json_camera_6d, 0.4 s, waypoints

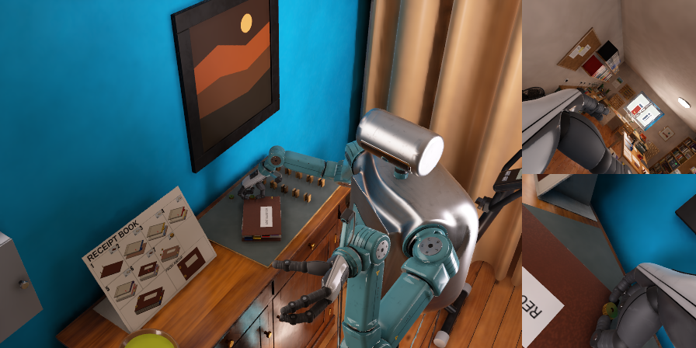R -35 103 2060, 4 80 59, -100 6 -1, 14, tips 17 27 106, 17 67 107, 7 44 69. L 40 212 942, -99 9 -7, -11 -59 80, 96, tips 15 12 123, 21 -106 124, 4 -106 125. Base. Camera 1339, -3 -81 -59
{"right": {"position": [-0.035, 0.103, 2.060], "rotation": [0.040, 0.594, -0.804, -0.998, 0.056, -0.008], "gripper": 0.014, "thumb": [0.017, 0.027, 0.106], "index": [0.017, 0.067, 0.107], "middle": [0.007, 0.044, 0.069]}, "left": {"position": [0.040, 0.212, 0.942], "rotation": [-0.030, -0.806, -0.591, -0.106, -0.585, 0.804], "gripper": 0.096, "thumb": [0.015, 0.012, 0.123], "index": [0.021, -0.106, 0.124], "middle": [0.004, -0.106, 0.125]}, "base": [0.000, 0.000, 0.000]}

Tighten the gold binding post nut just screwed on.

{"right": {"position": [-0.037, 0.104, 2.059], "rotation": [0.812, 0.321, -0.488, -0.583, 0.499, -0.641], "gripper": 0.015, "thumb": [0.018, 0.027, 0.106], "index": [0.017, 0.067, 0.107], "middle": [0.007, 0.044, 0.074]}, "left": {"position": [0.040, 0.212, 0.942], "rotation": [-0.031, -0.806, -0.591, -0.107, -0.585, 0.804], "gripper": 0.096, "thumb": [0.015, 0.012, 0.123], "index": [0.021, -0.106, 0.124], "middle": [0.004, -0.106, 0.125]}, "base": [0.000, 0.000, 0.000]}
